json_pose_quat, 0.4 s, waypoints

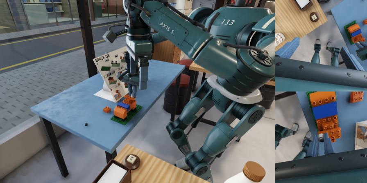R 465 -110 124, 0 0 -100, 70 -72 0, 14. L 512 169 359, 0 0 -100, 0 -100 0, 110. Base. Camera 634 619 575, -23 -84 -50, -97 26 0
{"right": {"position": [0.465, -0.110, 0.124], "rotation": [0.000, -0.926, -0.377, 0.002], "gripper": 0.014}, "left": {"position": [0.512, 0.169, 0.359], "rotation": [0.000, 1.000, 0.000, 0.000], "gripper": 0.110}, "base": [0.000, 0.000, 0.000]}

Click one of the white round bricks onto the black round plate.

{"right": {"position": [0.465, -0.110, 0.120], "rotation": [0.002, -0.926, -0.378, 0.000], "gripper": 0.000}, "left": {"position": [0.512, 0.168, 0.359]}}
